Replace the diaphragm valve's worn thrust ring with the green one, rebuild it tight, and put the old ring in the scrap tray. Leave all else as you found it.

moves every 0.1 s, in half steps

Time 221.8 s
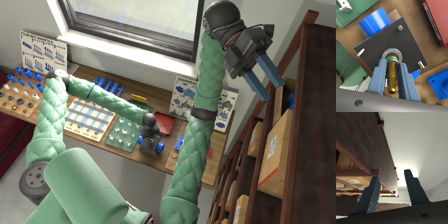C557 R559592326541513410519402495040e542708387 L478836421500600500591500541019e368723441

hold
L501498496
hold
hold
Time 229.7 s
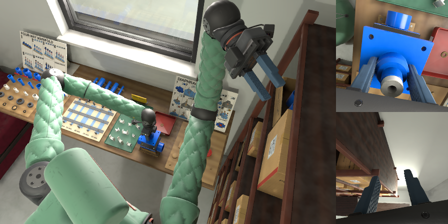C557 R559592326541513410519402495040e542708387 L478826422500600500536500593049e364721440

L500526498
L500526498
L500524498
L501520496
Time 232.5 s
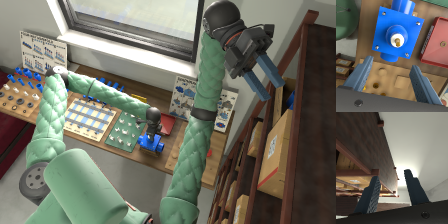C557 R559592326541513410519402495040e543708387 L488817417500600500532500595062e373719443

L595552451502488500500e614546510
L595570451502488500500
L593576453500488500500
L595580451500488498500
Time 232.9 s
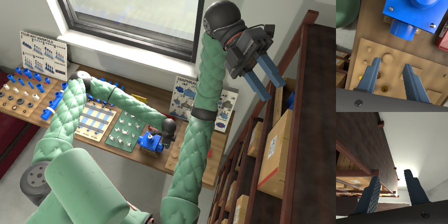C557 R559593326541513410519402495040e542708387 L508831408499600500524500597038e396730443

L595580451500486498500
L590578454500488498500e607568474
L586572457502488498500
L565562470502490498500
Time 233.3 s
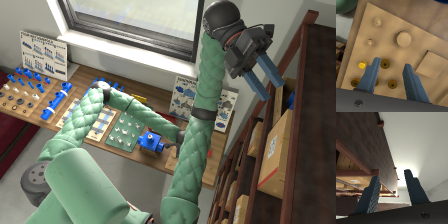C557 R559592326541513410519402495040e542708387 L527848398500600500514500599038e418744438

L539560479
L516544491
L503522496
hold
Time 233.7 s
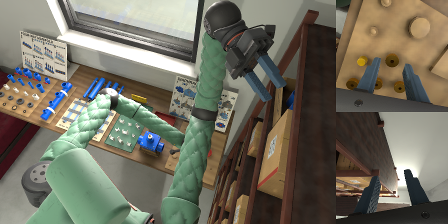C557 R559593326541513410519402495040e542708387 L533858396500600500512500599038e424751435

L498500498
hold
hold
hold
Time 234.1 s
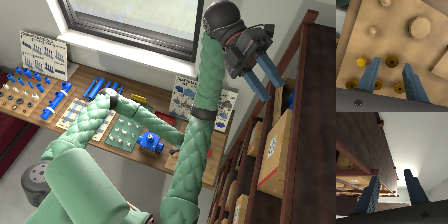C557 R559592326541513410519402495040e542708387 L533858396500600500512500599038e424751435

L500518500
L500534500
L498530498
L498510498500498500477
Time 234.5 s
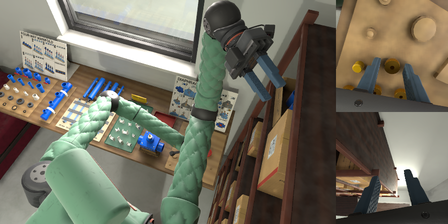C557 R559593326541513410519402495040e542708387 L533863396500600500512500599038e425754434

L498500498
hold
hold
hold
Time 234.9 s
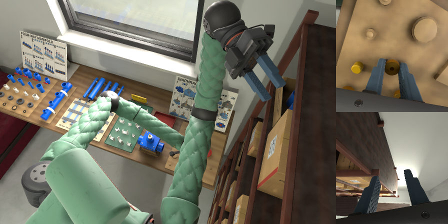C557 R559592326541513410519402495040e542708387 L533864396500600500512500599023e425754433

hold
L500494498500500500492
L498474500
L493454503500494500500
L481446515500472500500e475478514
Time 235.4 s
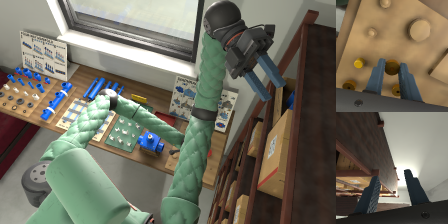C557 R559593326541513410519402495040e542708387 L532858397500600500508500600023e423752435

L464448528500448500500
L444442548500422500500
L432440558500404500500
L425438563500396502500e404492510
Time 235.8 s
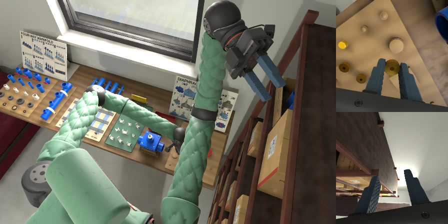C557 R559592326541513410519402495040e542708387 L520846407501600500449500586023e407749438

L422438564500392502500e403488508
L426436565500390500500e405486504
L426436565500390500500
L427442561500392502500
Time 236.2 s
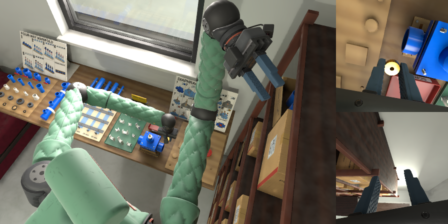C557 R559592326541513410519402495040e542708387 L503833422501600500403501524023e385745440

L422448564500390502500
L419466562500394500500e415498486
L416484557500398500500e418500482
L412494532500404502500e421506479
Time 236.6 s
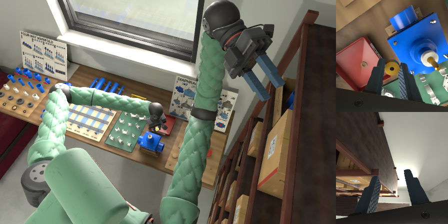C557 R558592326541513410519402495040e542708387 L486827435501600500414500449023e365744436

L413498510502410502500e421510475
L429500497502430500500e439508478
L454500493500454500500
L479504494500478502500
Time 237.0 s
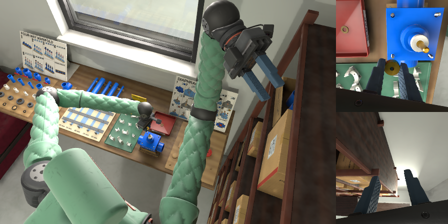C557 R558592326541513410519402495040e543708387 L472828435500600500445500417023e350745432

L494504497500492502500
hold
L500498498
hold
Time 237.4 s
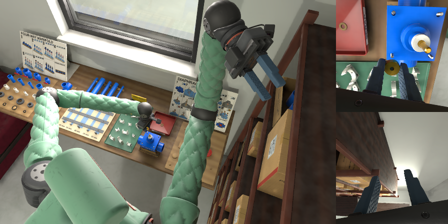C557 R559593327541513410519402495040e543708387 L472828435500600500446500416023e350745431

hold
hold
hold
L503496496
